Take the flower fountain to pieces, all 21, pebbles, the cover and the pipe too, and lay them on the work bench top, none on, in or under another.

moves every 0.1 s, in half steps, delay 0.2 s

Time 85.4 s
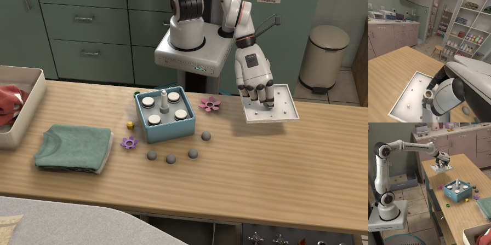C546 R571745513534594503504501400012t521543676i522588678m510564589r485561579l469559572e508657637

R602534501498510498500
R602534501498510498500
R600532501498508498500
R590530500498506500500t504527491
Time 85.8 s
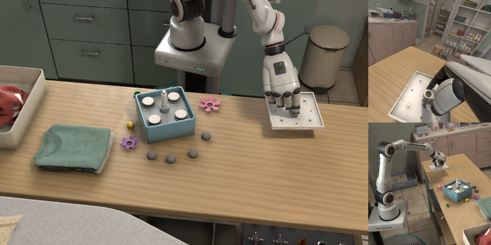C546 R594753513534594500498501400012t521543676i522588678m510564589r485561579l469559572e517660630

R566534501498506500500
R540536503
R516532501
R504526500t502521494i503479493
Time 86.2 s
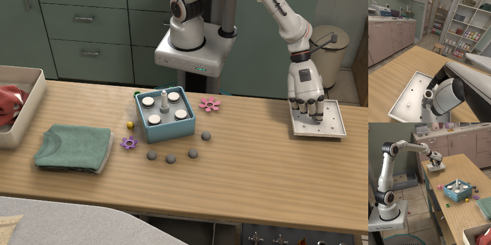C546 R613761513533594498492501400012t522542676i522588678m510564589r485561579l469559572e528666623

R498516502t501507498i501493498
Rt500499500i500501500
Rt500499500i500501500
Rt500498500i500501500
